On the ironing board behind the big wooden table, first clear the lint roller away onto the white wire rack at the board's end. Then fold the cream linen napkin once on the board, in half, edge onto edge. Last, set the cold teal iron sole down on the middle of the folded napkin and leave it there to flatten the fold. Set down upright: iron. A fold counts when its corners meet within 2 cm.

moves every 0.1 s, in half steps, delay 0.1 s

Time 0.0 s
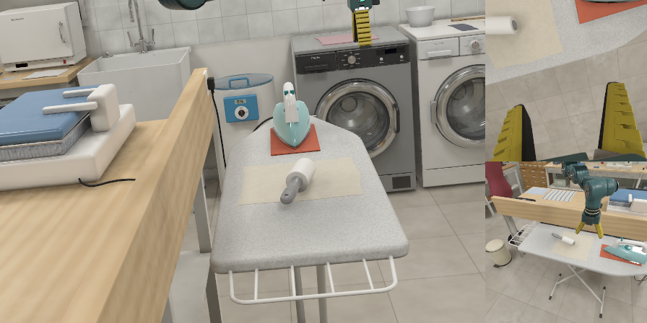C517 R564573696500600500503500600092e496522665

hold
B495500500
B484500500
B474500500
B473500500
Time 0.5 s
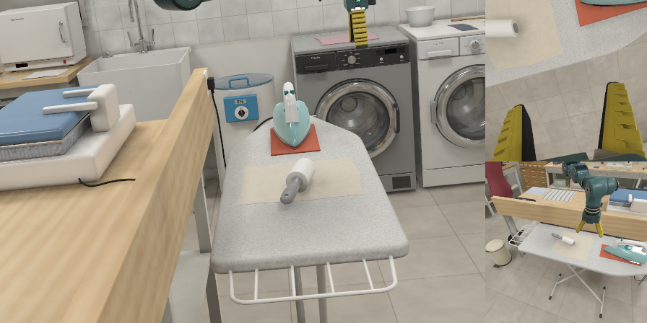C517 R560573697500600500503500600092e494522666

B484500500
hold
hold
hold
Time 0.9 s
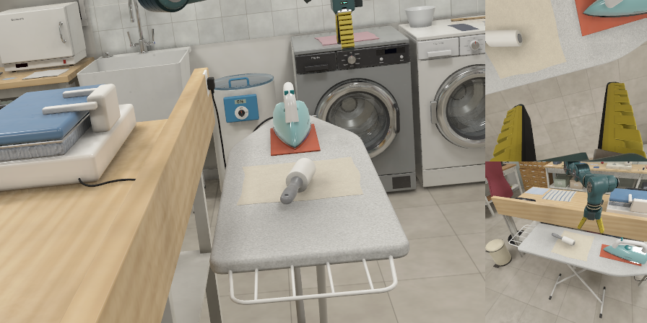C517 R554573697500600500503500600092e486522666

hold
hold
R489514485500488500500
R477530472500476500500
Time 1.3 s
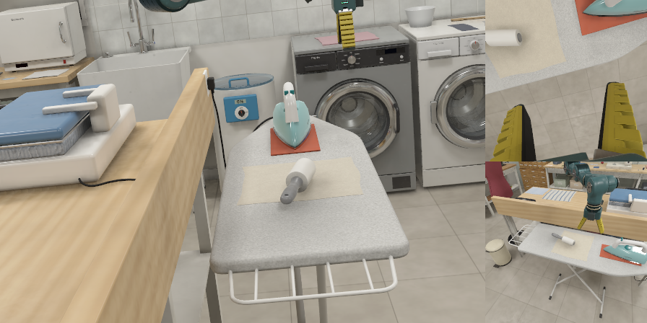C517 R554573697500600500502500600092e487522666

R467544459500468500500
R465546456500464500500
R461548452500462500500
R462550453500462500500
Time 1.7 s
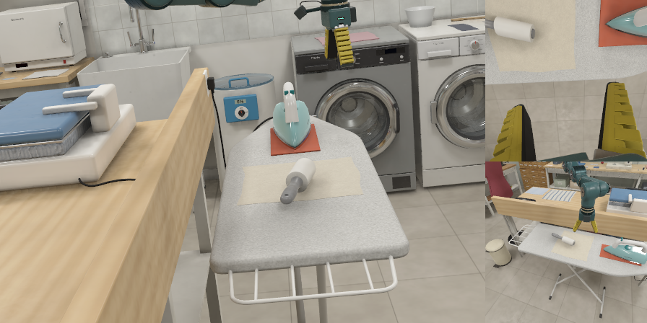C517 R547583688500600500478500597092e480525660

R462550453500462500500
R462550453500462500500
R461550452500462500500
R461550452500462500500
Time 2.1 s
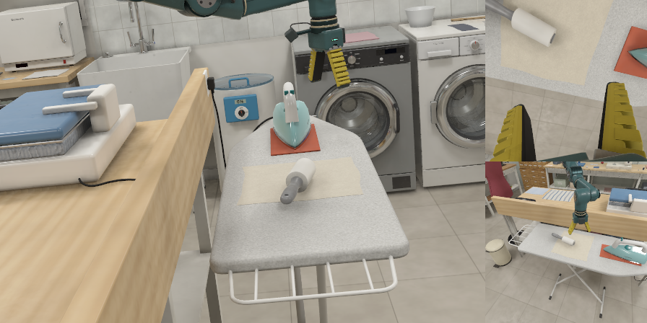C517 R539593678500600500451500587092e470529653

R462550453499462499500
R462550453499462499500
R462550453500462500500
R461550452500462500500
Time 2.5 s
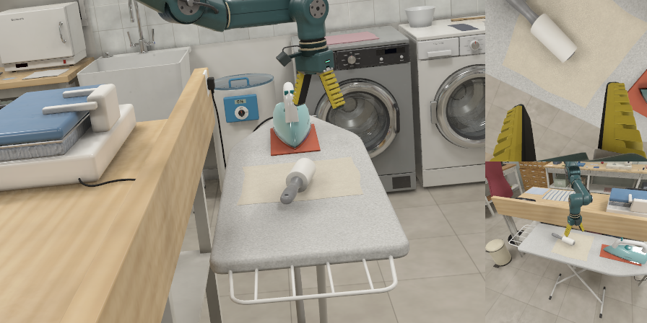C517 R531604668500600500429500570092e462531647

R462550453500462500500
R462550453497462500500
R462550453499462499500
R462548453500462500500
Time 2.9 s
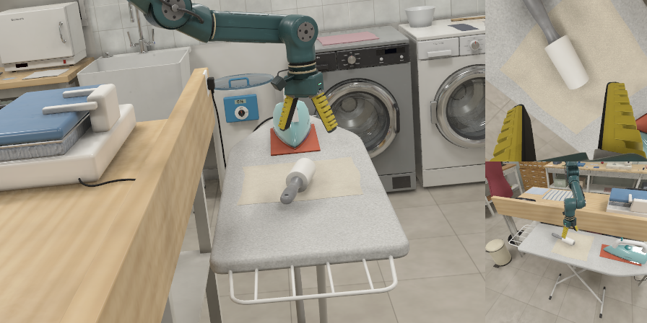C517 R523614658500600500412500547092e454532643

R467540459500468500500
R478530471500476500500
R486518483499486499500
Re479550492
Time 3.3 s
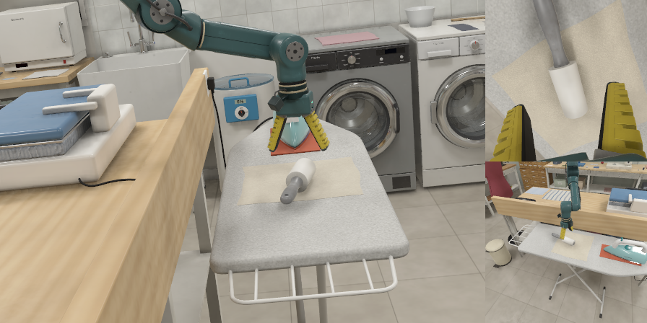C517 R517622650500600500404500528092e449534642

hold
Re485550495
hold
hold
R500516500
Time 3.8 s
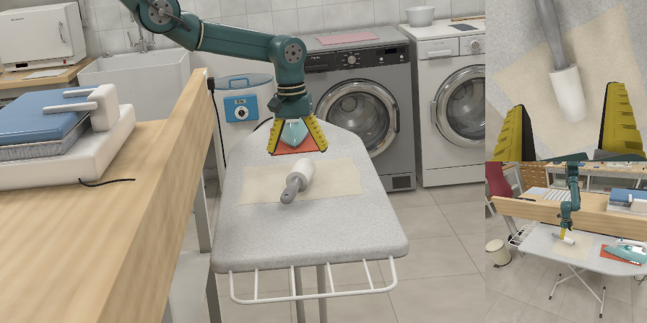C517 R517623649500600500404500527092e449534642

R500534500
R500548500
R501554501
R500552503
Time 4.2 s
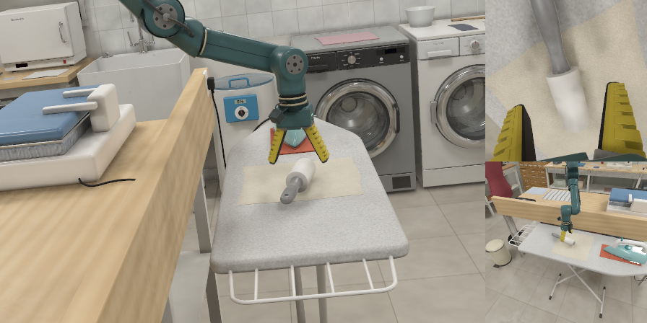C517 R517630650500600500404500527092e451536643

R499542501
R500532500
R500526500
R500514500
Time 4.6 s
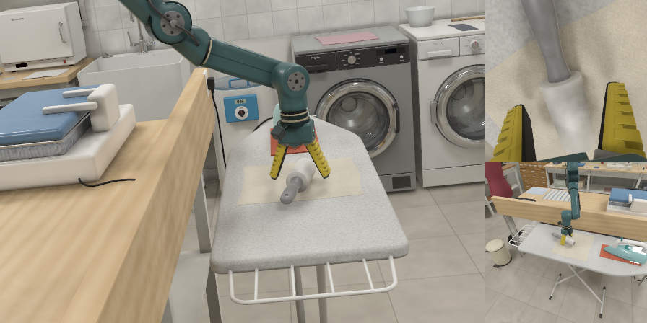C517 R517639650500600500404500527092e454540644

R500504500
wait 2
R500500500500500500460
R500500500500500500460
R500500500501500501460
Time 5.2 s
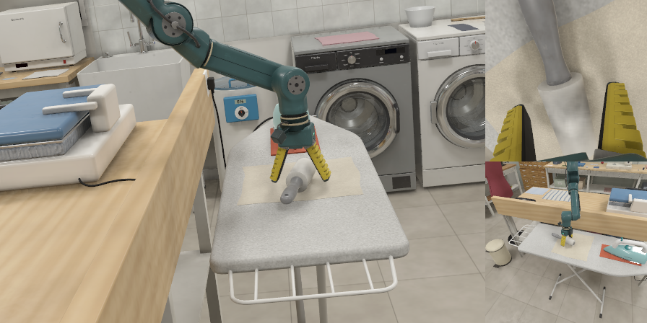C517 R517640650500600500404500527091e454541644

R500500500501500501460e493508498
R500500500500500500460e496506498
R500500500499500499460e497504500
R500500500500500500490e499502501
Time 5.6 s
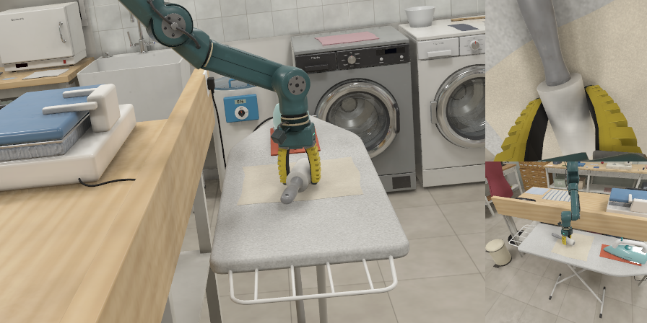C517 R517640650500600500404500527049e454542644

R500500500500500500490e501502501
R500500500500500500490e501500501
Re501500501
hold
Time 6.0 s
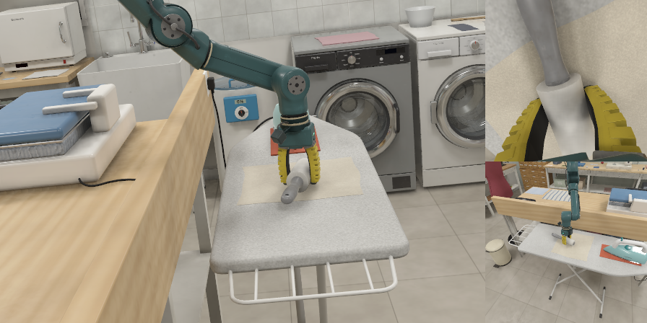C517 R517640650500600500404500527049e454542644

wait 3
R500482500
R502460496
R502436482500502500500
R503428462500506500500e476482501
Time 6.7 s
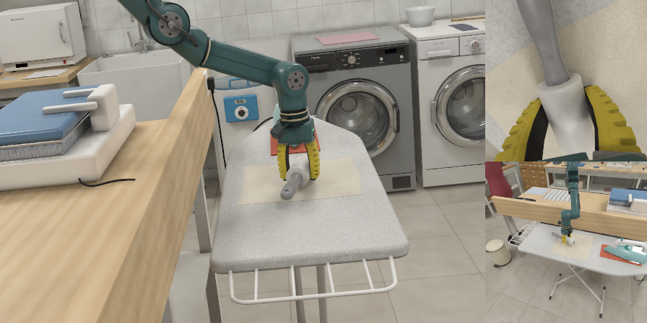C517 R517636649500600500404500527049e452540643

R507444434499518501500
R507468411499532501500
R508486397499538501500
R508496394499538501500
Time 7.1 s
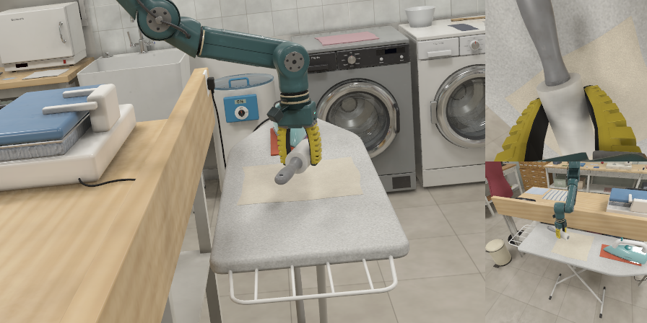C517 R518625637500600501408500539049e449537645

R509502393497538500500
R509502393497538500500
R508502391497538500500
R509502393499538501500
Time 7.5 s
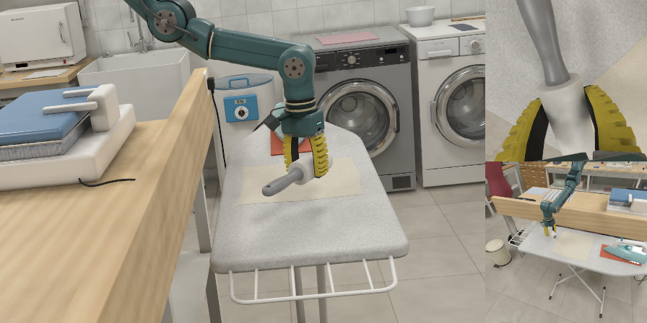C517 R519625615500600501422500563049e457540646

R509502393499538501500
R509500393497538500500
R508500391497538500500
R508502391499538501500
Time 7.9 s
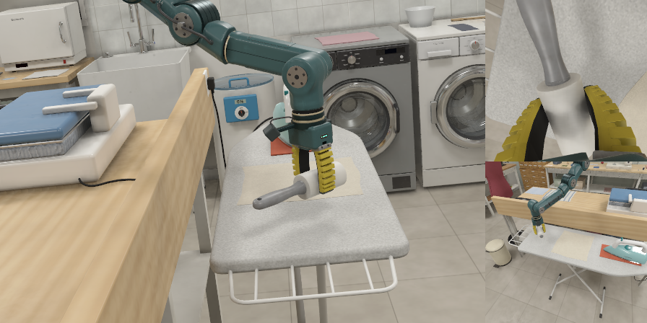C517 R522625592500600501442500582049e470542640

R511500391499540501500
R509500393499540501500
R508500394499538501500
R509500393497538500500
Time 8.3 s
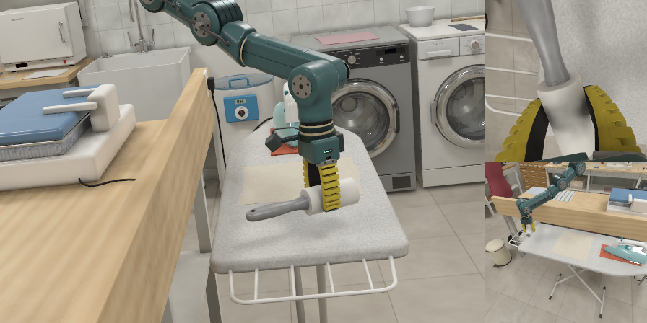C517 R523626570500600501468499595049e482541626

R509500396497536500500
R509500401497534500500
R508498421499528499500
R506498445500520500500
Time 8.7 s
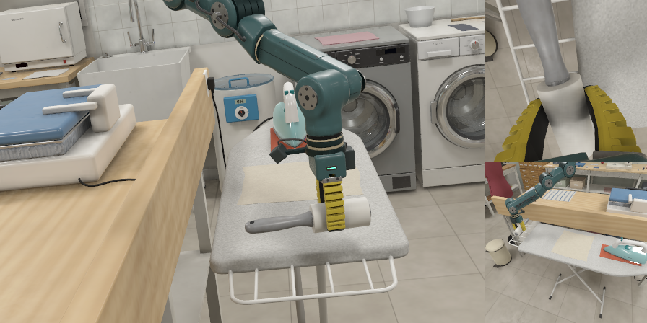C517 R525626548500600500493500600049e493535607

R502500473499510501500
hold
hold
hold
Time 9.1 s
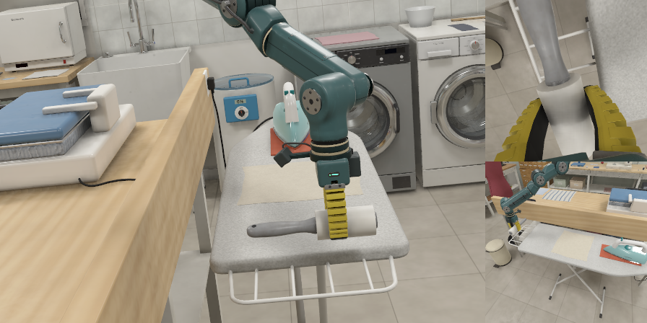C517 R526626541500600500503500600049e497530599

hold
hold
R500504500
R500516500e494532505
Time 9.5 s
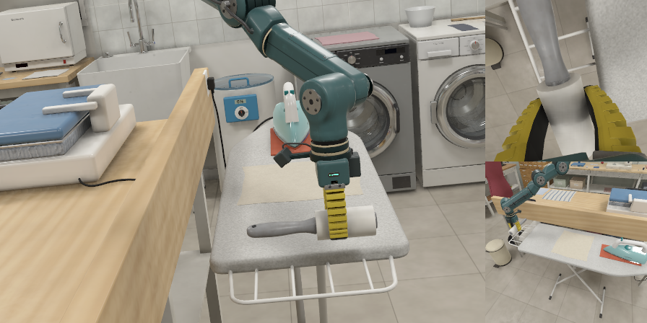C517 R526626541500600500502500600049e497531599

R500532500e493552507
R499550501e496558504
R503552497e502550496
R501554499e503546494
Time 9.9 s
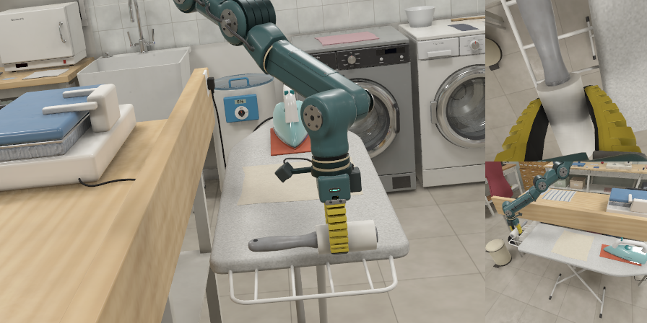C517 R526634541500600500502500600049e497539600

R500552500e502546496
R501542499e499548501
R501526499e496540504
R500510500e497522503
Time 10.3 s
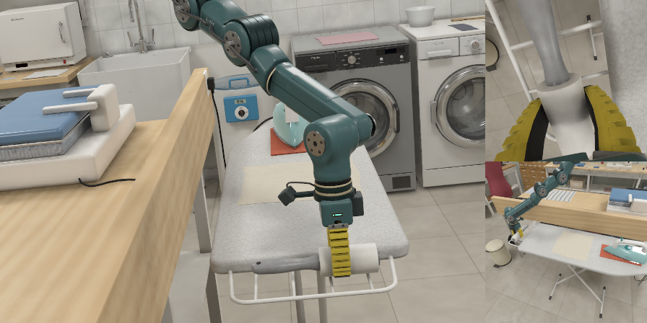C517 R526644541500600500502500600049e497549600

hold
hold
hold
R500500500500500500522
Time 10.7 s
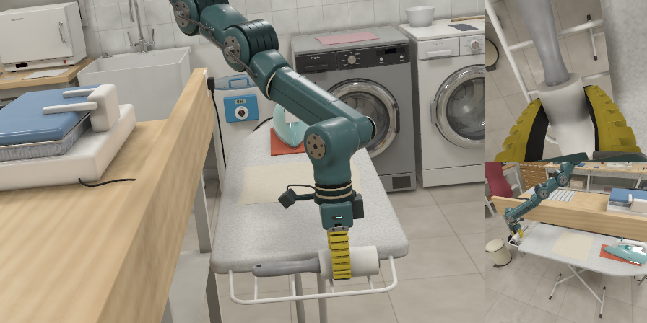C517 R526645541500600500502500600049e497552600

hold
hold
hold
hold
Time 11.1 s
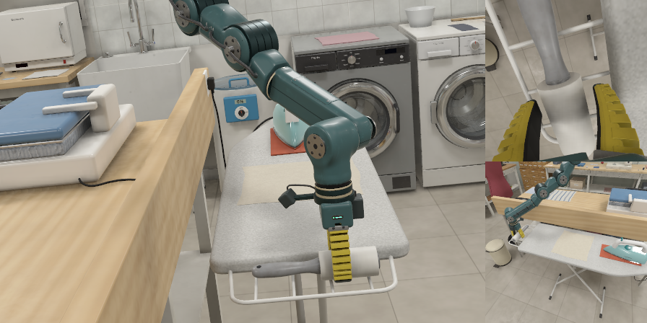C517 R526645541500600500502500600070e497552600

hold
R500482500500500500489
R500462500
R498444504
R494436514501502499500
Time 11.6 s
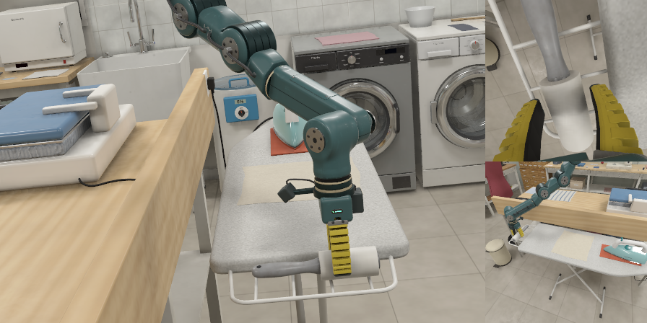C517 R526641541500600499502501600060e495552602

R482442542501508499500
R468458571501516501500
R458482593501522501500
R458494596501524501500
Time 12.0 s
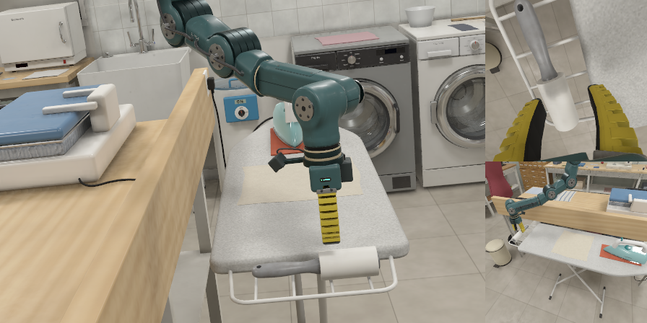C517 R522629549500600499508500600060e487557614

R457502598503524500500
R458504596503524500500
R457506598501524501500
R457506598501524501500
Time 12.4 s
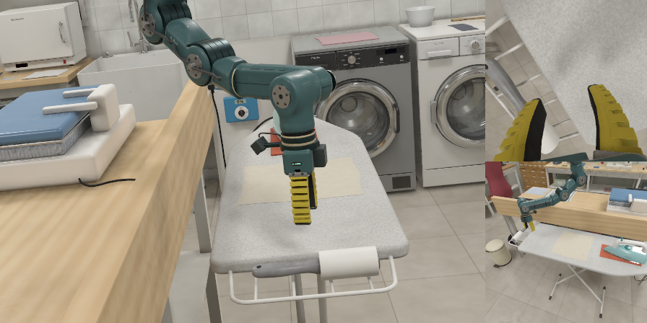C517 R513628569500600500525500597060e473562632

R455506599501524499500
R457504598501524499500
R457504598501524501500
R458504596501524501500
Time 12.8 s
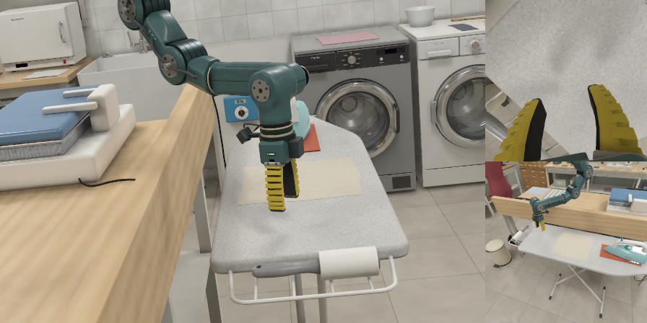C517 R504629590500600499542501591060e457563648

R457506598503524500500
R455506599503524500500
R457504598501524499500
R457504598501524499500
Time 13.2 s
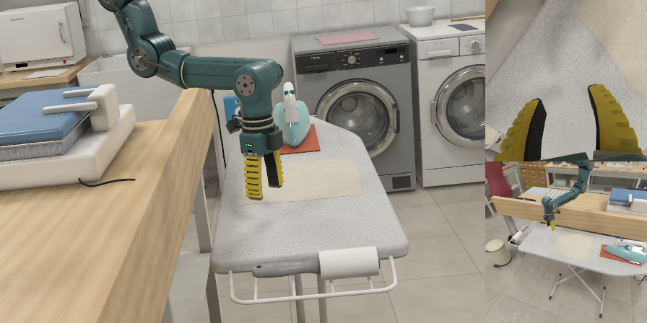C517 R495629610500600499557501582060e438558657

R458504593503522500500e386508453
R461504588503520500500
R469504567503518500500
R477502546503512500500
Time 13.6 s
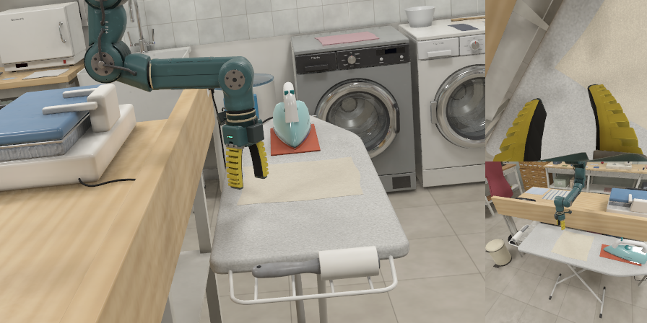C517 R486629629500600499570501572060e415558647

R489502527503506500500
hold
hold
hold
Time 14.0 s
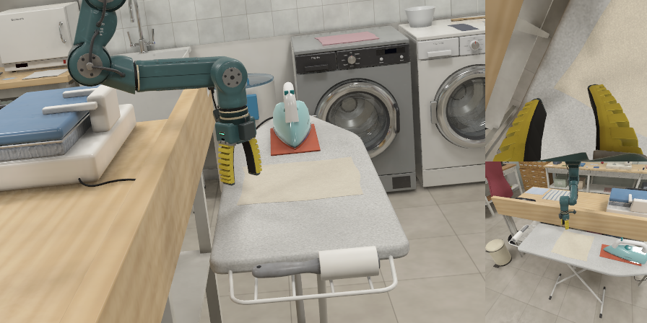C517 R483629635500600500574500568060e410556634

R500518500
R501534501
R499544501
R499546501
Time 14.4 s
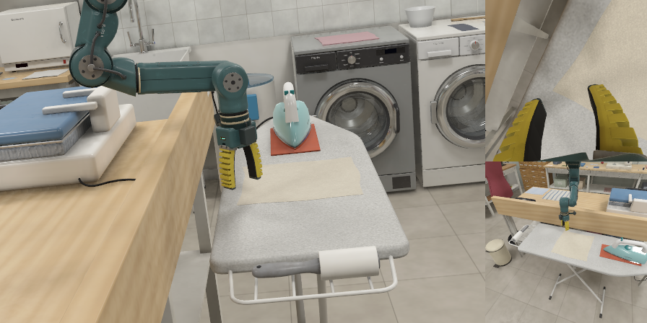C517 R484633636500600500574500568060e411557635

R499538501
R500526500
R500520500
R500518500
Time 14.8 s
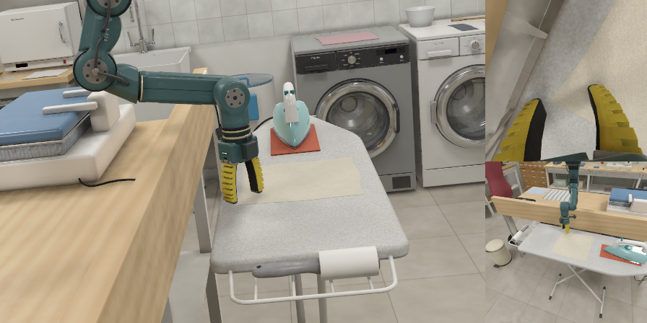C517 R483641636500600500574500568060e412559635

R500512500
Re492518497
Re495520494
hold
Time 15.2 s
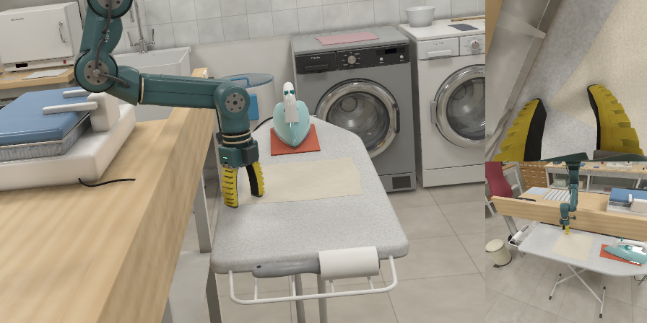C517 R483643636501600501574499568060e413560635

R499504499499500501460
R499504499499500501460
R499504499499500501460
R497504497497502503460
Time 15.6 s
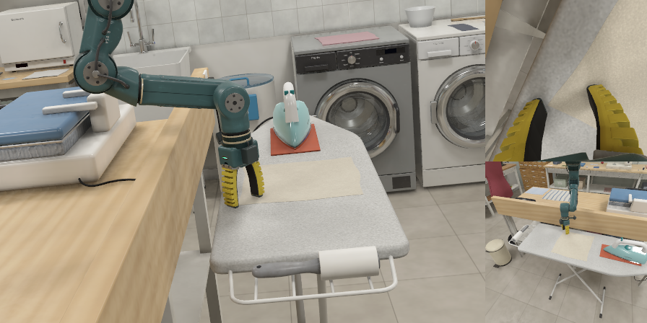C517 R484643636501600501574499568055e412560635

R493504496497502503460
R494504497500500503490
R496504498500500503492
hold
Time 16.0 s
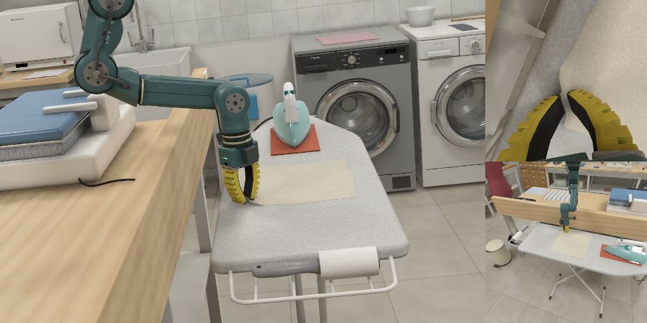C517 R483643636500600500574500567007e413561635

R501500501499500499491
R500502500500500500493
hold
R500500500500500500491
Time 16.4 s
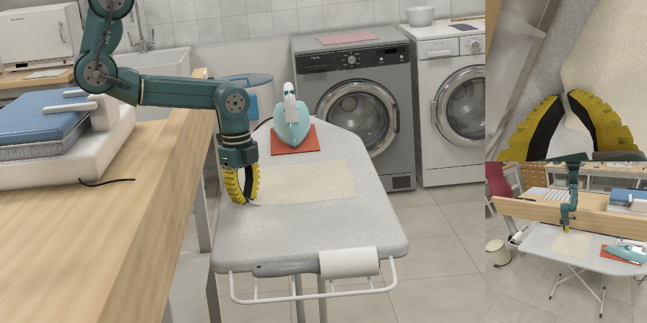C517 R483643636500600500574500567008e413560635

R499500499
hold
R500500500
R500500500
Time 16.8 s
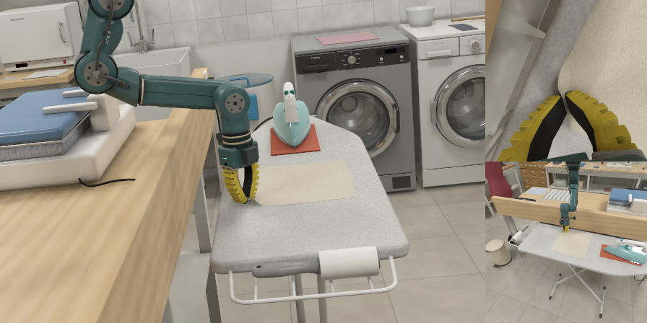C517 R483643636500600500574500567000e413560635

R507492507500512500500
R518482516500526500500
R526476522500534500500
R527472526500534500500
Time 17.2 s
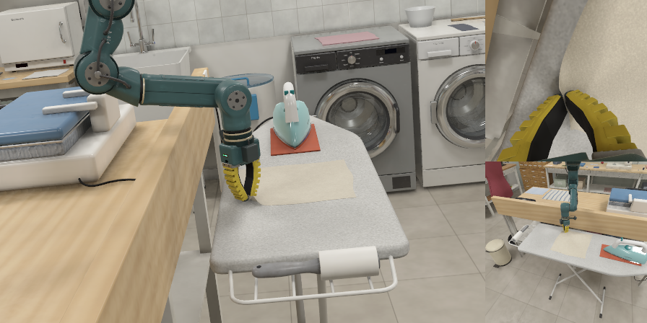C517 R485642637500600500580500560000e414561632

R531468531500534500500
R537464531500536500500
R543462534501536501500
R547462536501534501500
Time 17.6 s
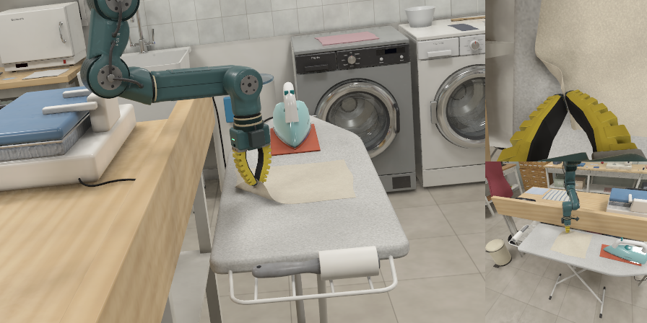C517 R492635643500600499593500538000e420563628

R551462534500534500500
R556466530500536500500
R560472523500536500500
R563480515500534500500
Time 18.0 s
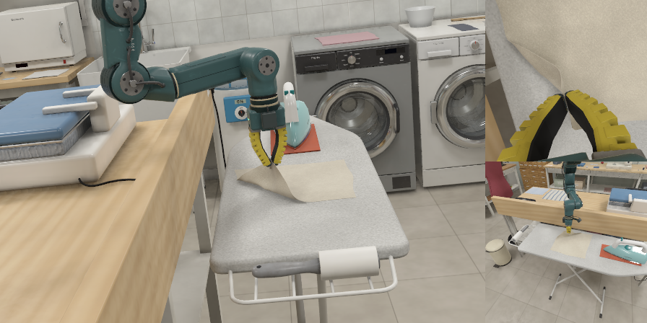C517 R502627650500600500599500513000e430567631

R562492502500534500500
R561504492500536500500
R559516481500536500500
R558524474500534500500
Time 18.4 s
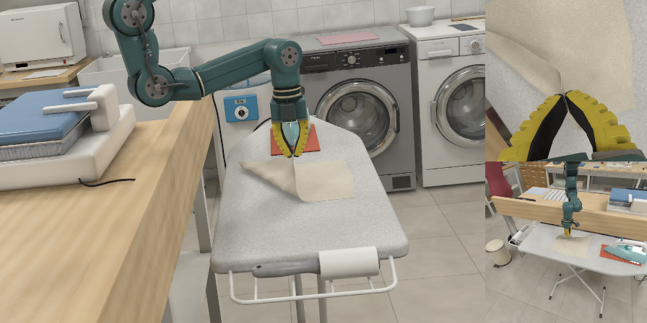C517 R515625652500600500599500487000e442572639

R554530467500534500500
R548534464499534499500
R541536462499534499500
R537534463499534499500
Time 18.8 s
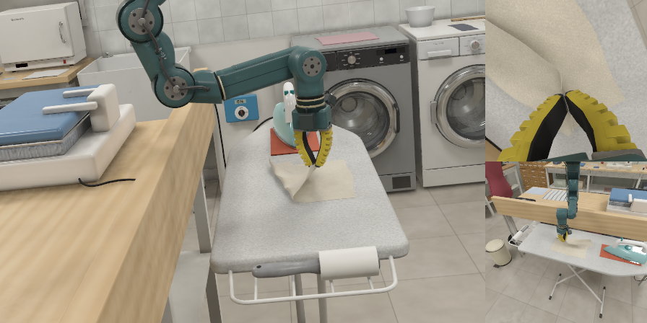C517 R527631645499600500592501462000e453575644

R532530467499536499500
R528528471499536499500
R525526474499534499500
R522522477499532499500
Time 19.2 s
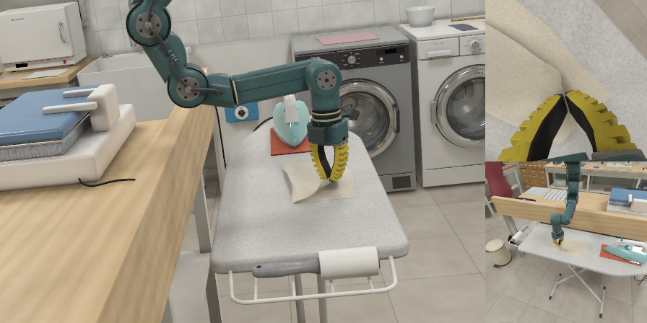C517 R534638638499600500579501439000e460576646

R513514485499522499500
R504506493500510500500
Re497512500
hold
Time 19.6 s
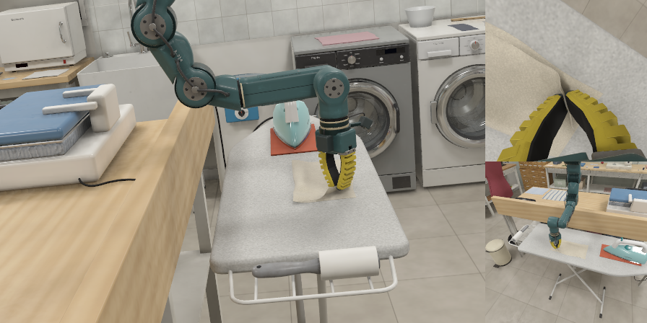C517 R537641635499600500568500427000e464577646

hold
hold
hold
R500500500500500500540
R500500500500500500540
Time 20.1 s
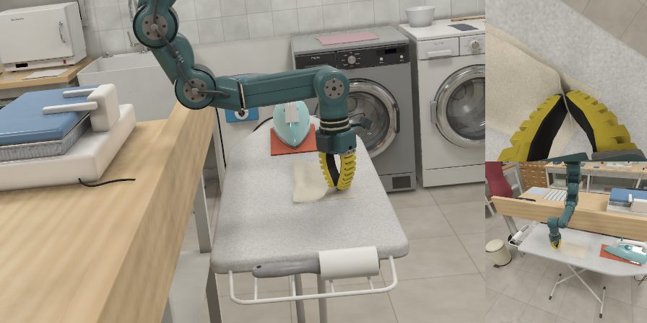C517 R537641635500600500568500427000e464577646

R500500500500500500540
R500500500500500500534
hold
hold
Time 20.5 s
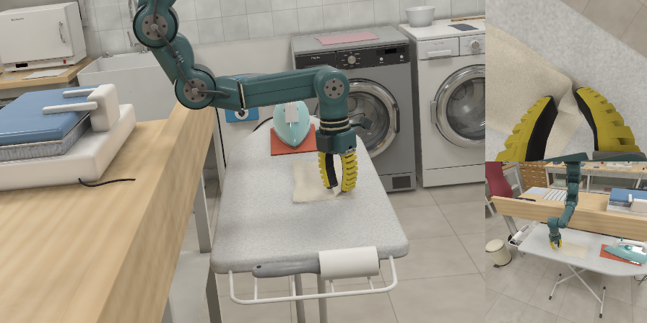C517 R537641635500600500568500427036e464577646

hold
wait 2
R509502492
R518506481
R526506473
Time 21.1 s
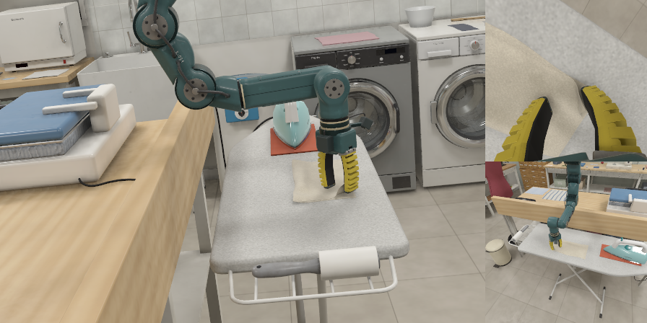C517 R538641634499600500568500427045e465577646

R528504471
R528500471
R525498471
R521488475
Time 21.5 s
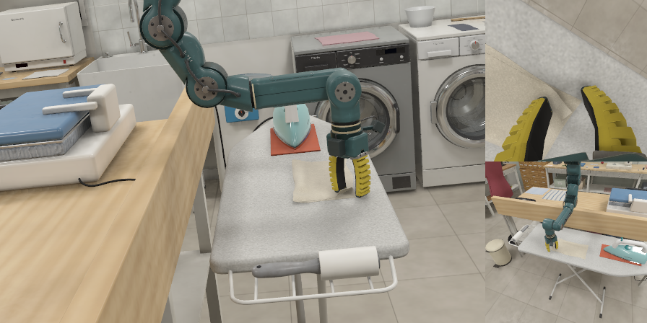C517 R544642628500600500568501427045e471577645

R515472484
R507448502
R501430521499498499500
R491434552500492500500e481502509
